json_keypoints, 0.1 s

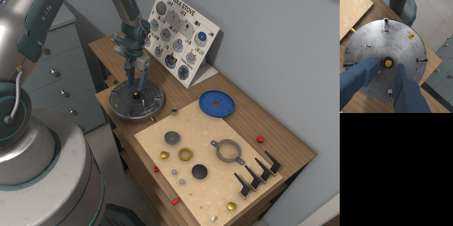R 489 209 110, -20 2 -98, -28 96 8, 34. Camera 70 -460 893, 43 45 -78, 72 -69 -1
{"arm": {"points": [512.4, 206.3, 228.0, 496.3, 183.4, 108.3, 481.1, 234.6, 112.5]}}

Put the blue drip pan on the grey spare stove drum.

{"arm": {"points": [513.1, 205.6, 227.7, 497.0, 182.4, 108.0, 481.4, 233.4, 112.2]}}
